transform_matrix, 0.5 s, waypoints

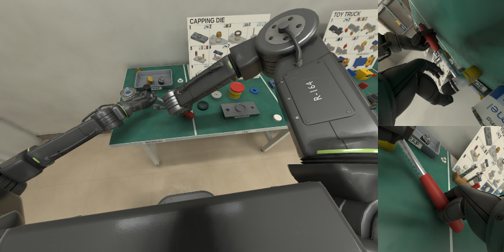R 505 -28 12, -1 -1 -100, 93 -36 -1, 0, tips 13 35 103, 19 48 104, 5 44 102, -9 36 46, -18 35 43. L 580 127 89, 99 -13 -10, 14 98 11, 53, tips 13 -6 104, 20 -72 105, 5 -72 105, -8 -33 55, -18 -33 50. Base. Camera 124 -8 491, 54 -7 -84, -13 -99 0
right matrix: 0.362 0.932 -0.011 0.505 0.932 -0.362 -0.012 -0.028 -0.016 -0.006 -1.000 0.012; gripper: 0.000; thumb: 0.013 0.035 0.103; index: 0.019 0.048 0.104; middle: 0.005 0.044 0.102; ring: -0.009 0.036 0.046; little: -0.018 0.035 0.043
left matrix: -0.089 0.139 0.986 0.580 0.124 0.984 -0.127 0.127 -0.988 0.111 -0.105 0.089; gripper: 0.053; thumb: 0.013 -0.006 0.104; index: 0.020 -0.072 0.105; middle: 0.005 -0.072 0.105; ring: -0.008 -0.033 0.055; little: -0.018 -0.033 0.050
base: 0.000 0.000 0.000

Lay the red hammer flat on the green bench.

right matrix: 0.359 0.933 -0.010 0.505 0.933 -0.359 -0.011 -0.028 -0.013 -0.006 -1.000 0.013; thumb: 0.011 0.045 0.099; index: 0.018 0.041 0.102; middle: 0.005 0.043 0.101
left matrix: -0.090 0.139 0.986 0.589 0.127 0.984 -0.127 0.125 -0.988 0.114 -0.106 0.089; gripper: 0.052; thumb: 0.013 -0.007 0.104; middle: 0.005 -0.071 0.105; little: -0.017 -0.033 0.049
